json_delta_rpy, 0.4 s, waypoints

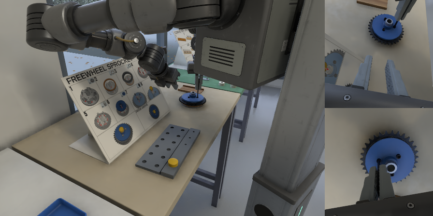R 393 -147 973, 0 0 -100, 63 78 0, 5. L 374 38 1031, 24 -66 -71, -94 -34 0, 24. Base. Camera -264 600 1358, 70 -56 -45, -63 -78 0

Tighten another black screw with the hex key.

{"right": {"position": {"x": -0.5, "y": -0.8, "z": -1.1}, "rotation": {"roll": 0.0, "pitch": 0.0, "yaw": -57.7}, "grip": 0.00}, "left": {"position": {"x": 0.1, "y": -0.1, "z": -0.3}}, "base": {"forward": 0.1, "left": 0.0, "turn_left": 0.0}}
